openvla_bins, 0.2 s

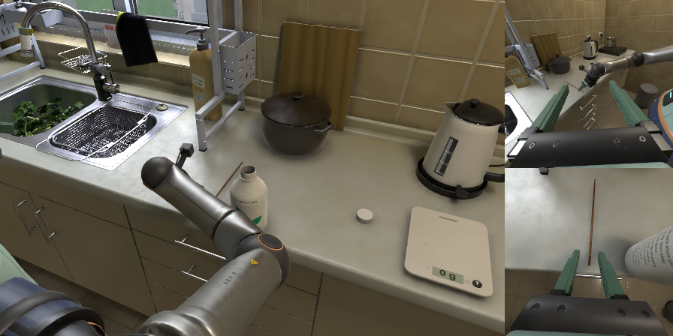R -126 82 923, 25 31 92, 91 25 -33, 36. L -439 -49 635, 94 2 35, 28 54 -79, 80. Camera 666, -1 -79 -61

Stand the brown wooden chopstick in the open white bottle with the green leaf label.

128 129 129 128 127 127 82 128 128 128 128 128 128 255
